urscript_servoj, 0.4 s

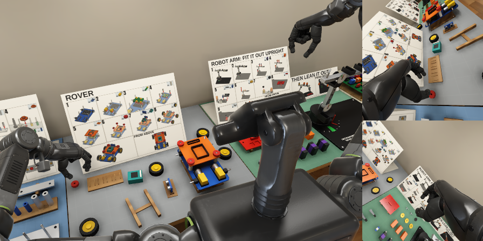R joints 140 56 -75 76 103 -105 4, 460 -349 410, 0 0 -100, 91 42 0, 17, tips 15 24 124, 15 69 126, 6 44 74, -10 40 66, -21 40 59. L joints 111 80 -96 88 124 -76 -60, 465 417 79, -1 0 -100, -42 91 0, 39, tips 15 -20 124, 24 -74 125, 6 -74 125, -10 -40 66, -21 -39 60. Torso joints 182. Base. Camera -156 249 758, 73 -23 -64, -30 -95 0
servoj([2.4443, 0.9852, -1.3130, 1.3290, 1.7964, -1.8254, 0.0693]) # right
rq_move(209) # right
set_thumb([0.015, 0.024, 0.124]) # right
set_index([0.015, 0.069, 0.126]) # right
set_middle([0.006, 0.044, 0.074]) # right
set_ring([-0.010, 0.040, 0.066]) # right
set_little([-0.021, 0.040, 0.059]) # right
servoj([1.9322, 1.3897, -1.6734, 1.5335, 2.1556, -1.3203, -1.0404]) # left
rq_move(150) # left
set_thumb([0.015, -0.020, 0.124]) # left
set_index([0.024, -0.074, 0.125]) # left
set_middle([0.006, -0.074, 0.125]) # left
set_ring([-0.010, -0.040, 0.066]) # left
set_little([-0.021, -0.039, 0.060]) # left
set_torso([0.182])
set_base([0.000, 0.000, 0.0000])

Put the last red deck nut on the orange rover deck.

rq_move(207) # right
set_thumb([0.016, 0.024, 0.125]) # right
set_index([0.015, 0.068, 0.125]) # right
set_little([-0.021, 0.039, 0.060]) # right
servoj([1.8859, 1.4245, -1.6886, 1.5166, 2.1201, -1.2164, -0.9915]) # left
set_thumb([0.015, -0.019, 0.124]) # left
set_little([-0.021, -0.039, 0.059]) # left
set_base([0.000, 0.000, -0.0004])
